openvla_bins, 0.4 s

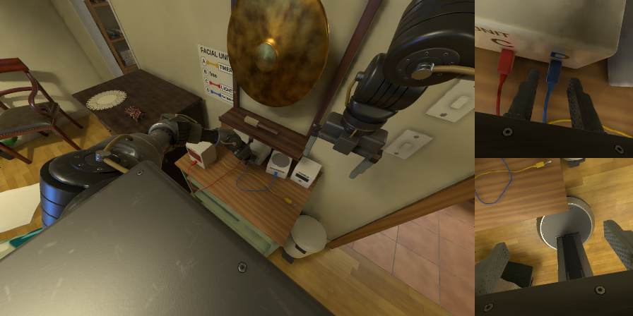R 242 9 415, 0 62 78, 79 48 -38, 110. L 83 12 925, 31 22 92, 79 48 -38, 34. Base. Camera 797, 0 -62 -78

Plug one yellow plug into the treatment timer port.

128 128 128 128 128 128 255 125 127 120 128 128 128 78 128 128 128
